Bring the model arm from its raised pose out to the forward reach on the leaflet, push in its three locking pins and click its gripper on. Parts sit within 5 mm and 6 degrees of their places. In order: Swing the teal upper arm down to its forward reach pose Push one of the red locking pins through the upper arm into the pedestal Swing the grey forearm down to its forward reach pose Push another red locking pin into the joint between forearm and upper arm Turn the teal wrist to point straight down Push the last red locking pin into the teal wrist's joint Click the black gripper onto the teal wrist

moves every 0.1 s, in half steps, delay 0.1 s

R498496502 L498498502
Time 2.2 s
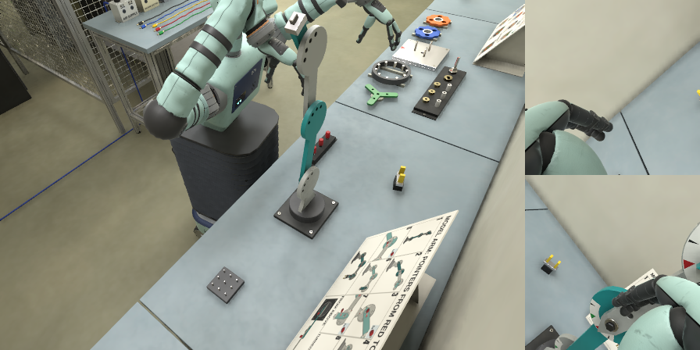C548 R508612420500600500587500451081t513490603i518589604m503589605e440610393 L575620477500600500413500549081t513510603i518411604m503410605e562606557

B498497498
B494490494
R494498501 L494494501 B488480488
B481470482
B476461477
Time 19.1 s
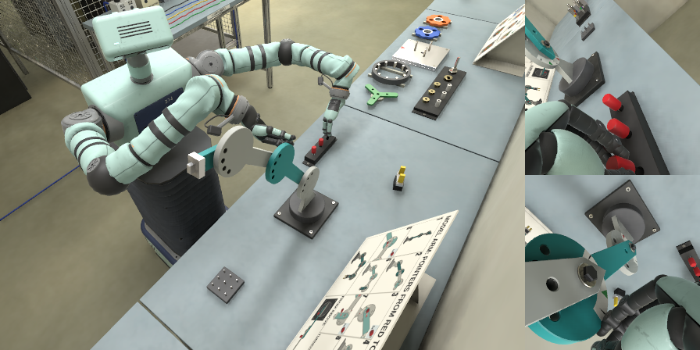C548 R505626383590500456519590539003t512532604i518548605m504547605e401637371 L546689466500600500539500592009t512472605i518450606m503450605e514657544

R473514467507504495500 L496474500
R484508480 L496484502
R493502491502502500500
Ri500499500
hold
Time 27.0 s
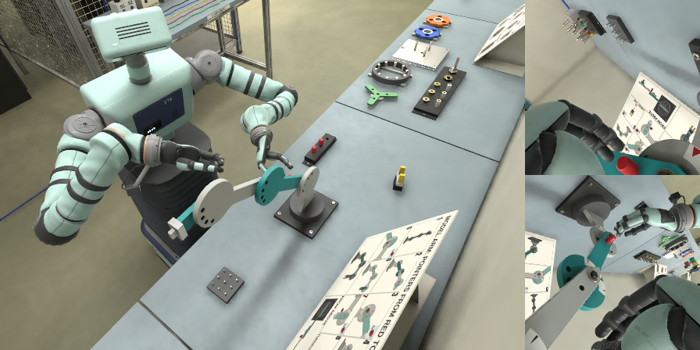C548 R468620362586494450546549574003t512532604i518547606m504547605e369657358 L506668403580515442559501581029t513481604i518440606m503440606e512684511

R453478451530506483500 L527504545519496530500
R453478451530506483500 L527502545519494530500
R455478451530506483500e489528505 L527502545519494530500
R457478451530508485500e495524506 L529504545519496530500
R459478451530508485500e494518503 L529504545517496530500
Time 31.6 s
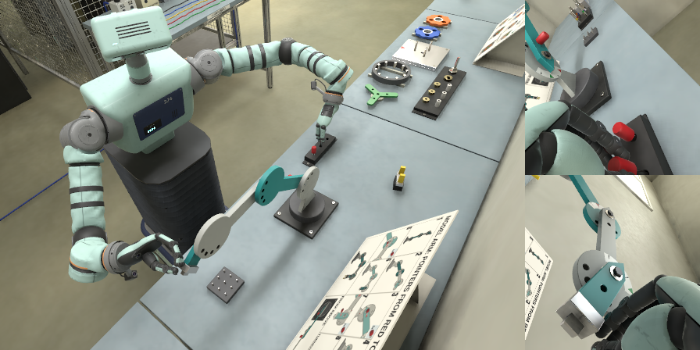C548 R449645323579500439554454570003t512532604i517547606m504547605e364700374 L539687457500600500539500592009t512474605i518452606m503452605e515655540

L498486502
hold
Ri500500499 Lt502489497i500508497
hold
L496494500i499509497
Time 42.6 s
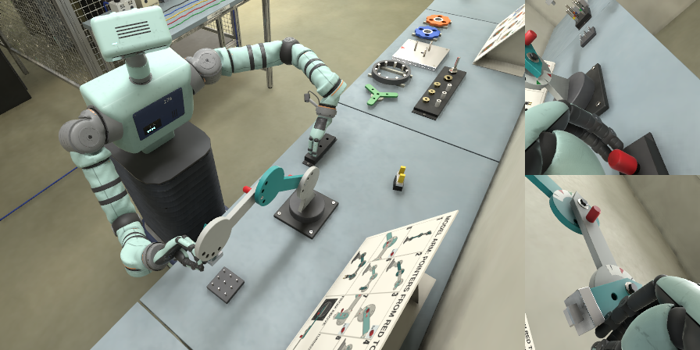C548 R457662333579500439530413539003t512532604i518547605m504547605e378719399 L533694448499600500539500592029t512481605i518440605m504440605e516653536

R505500509504500496500e496502502 Lt500494500i500504500m500505500
R505500511507500493500e499502506 Lt500495500i500504500m500505500
R505500509507500495500e501502506 Lt500495500i500504500m500505500
R503500508504500496500e500502502 Lt500496500i500505500m500505500
Lt500495500i500505500m500505500
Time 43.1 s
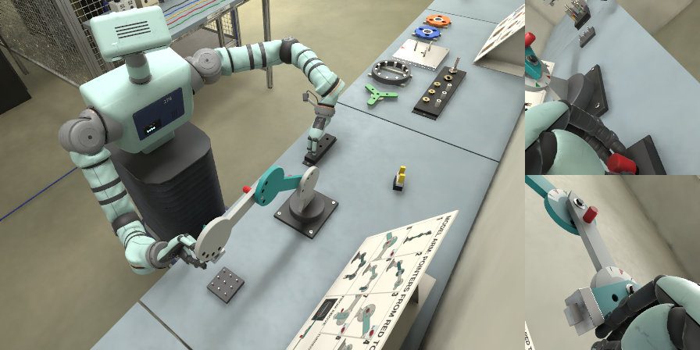C548 R458663334579500439526410534003t512532604i517547605m504547605e377720400 L532693448500600500539500592014t513473605i518446605m504448605e516653536

Lt500500499i500503500m500501500
Lt500495498m500501499
L498496502t501491497i500504498m500502498
L498488502t501487496i500506497m500503498
Ri501503500 L498478502t501489497
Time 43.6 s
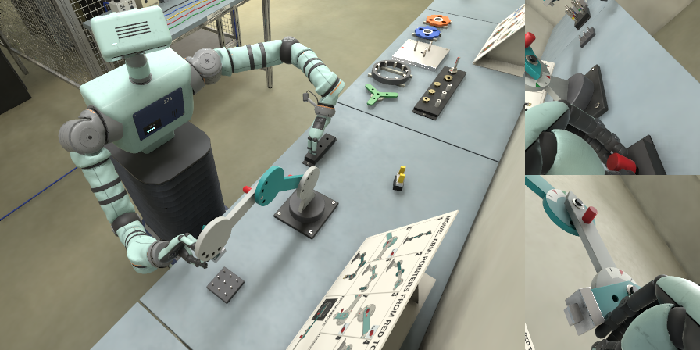C548 R458663335579500439525409533003t512532604i517547605m504547605e377720400 L532693448500600500539500592010t513472604i518448606m503450605e516653536

L498470500m500503499
L500466500
R500496502 L500468502t501494498i499504499m500502499
Ri500503501 L498474502
L498486502
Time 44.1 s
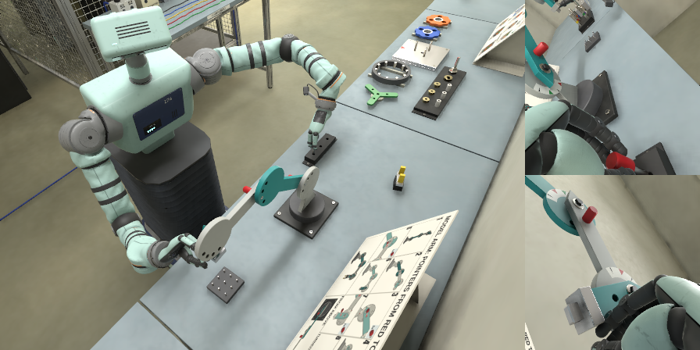C548 R458663335579500439526409533003t512532604i518547605m504547605e377720400 L532686448500600500539500592009t513471604i518448605m503450605e516650536

Ri500503502
hold
hold
R494498499 L492490495498502498500
R486498498 L483482486497502494500
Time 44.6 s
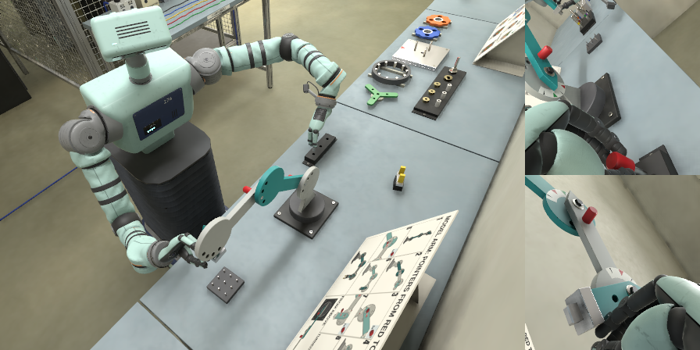C548 R458663335579500439526409533004t512532604i518548606m504547605e376720400 L531684448501600499539500592010t513471604i517448605m503450605e516649536

R466494502i501501500 L465474468494504485500t500493498i500506498
R443490508500496500500i500498499 L447470450490506479500t500492498
R421482507500490500500 L435470436487506472500e506490468
R411474506500484500500 L429472430483508470500
R405468506500482500500 L427474430483508468500t501491497m501503499
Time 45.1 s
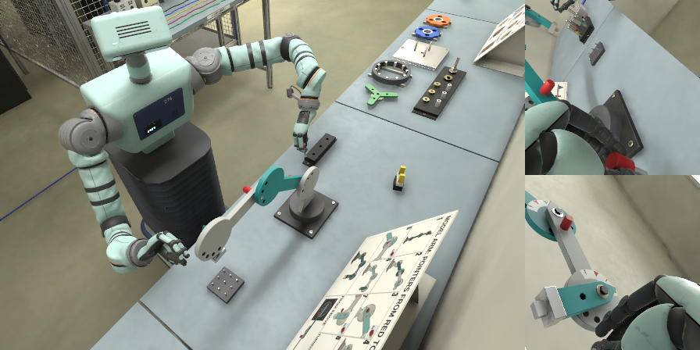C548 R444661336582500443524409534003t512532604i518548606m504547605e367722399 L520678435519598491543500590009t512471604i518448605m503450605e517647531

R405466504500480500500 L429476430483508468500t501490497i499507498
R407464500500478498500 L430476428483508468500
R407462500500478498500 L430476428483508468500m500504499
R409464500500478500500e458480479 L429476430483508470500
R417466501498480500500 L429476430483508470500
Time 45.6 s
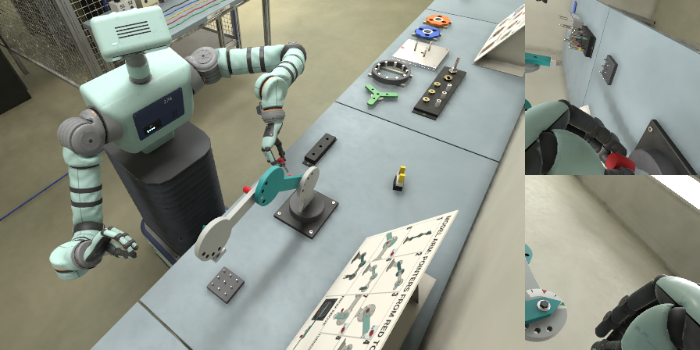C548 R419652337592501460518409538003t512532604i518547605m504547605e349718393 L502672414546585475550499587009t513471604i517448605m504450605e518646514

R439474501498486498500 L429476430483508468500
R462482502500490498500 L431478432483510468500
R482488502 L433478430483510468500
L433478430483508468500
L433480430483508468500
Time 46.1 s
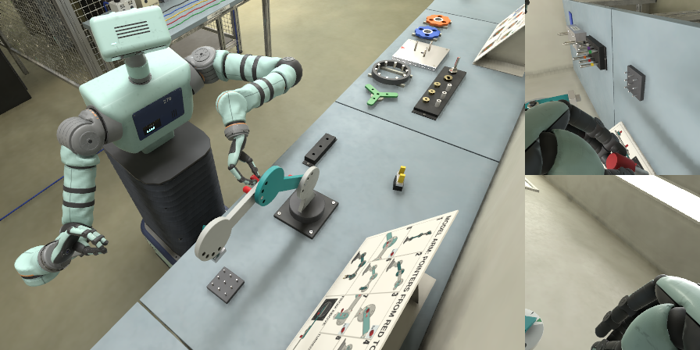C548 R407648337595501469513409540003t512532604i518547605m504547605e342714390 L481665391567560457557495582009t513471604i517448605m503450605e510646485

L433478430483508468500
L433478430483508468500
L433480432483508468500
R500496504 L435480432483508468500
L435478430483508468500
